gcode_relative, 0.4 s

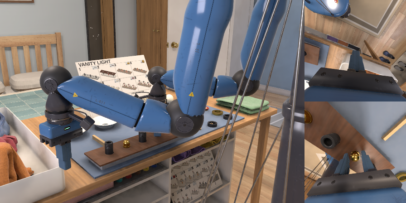R 409 -40 855, 0 0 -100, 64 -77 0, 38. L 370 420 930, 0 0 -100, 0 100 0, 0. Base. Camera -226 811 1319, 58 -75 -31, -79 -61 0

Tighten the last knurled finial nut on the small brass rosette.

T1 G91 G1 X0.4 Y0.3 Z0.3 A0.0 B0.0 C12.5 S39.2
